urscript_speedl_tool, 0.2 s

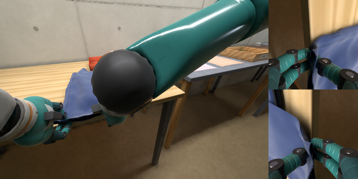R -78 235 240, -28 77 58, 33 64 -69, 0, tips 0 -8 146, 12 5 146, -12 6 148. L -207 235 201, -16 77 62, -18 -64 74, 0, tips 0 4 145, 12 -12 146, -12 -10 148. Base. Head -20 32. Camera 264, 0 53 85, 100 0 0

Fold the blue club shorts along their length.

speedl(in_tool([-0.001, 0.006, 0.009, 0.00, 0.00, 0.00]), a=5) # right
rq_move(255) # right
set_thumb([0.000, -0.046, 0.034]) # right
set_index([0.000, 0.039, 0.025]) # right
set_middle([0.000, 0.042, 0.025]) # right
speedl(in_tool([0.000, 0.000, 0.000, 0.00, 0.00, 0.00]), a=5) # left
rq_move(255) # left
set_thumb([0.000, 0.000, 0.000]) # left
set_index([0.000, 0.000, 0.000]) # left
set_middle([0.000, 0.000, 0.000]) # left
set_base([0.000, 0.000, 0.00])
set_head([0.00, 0.00])
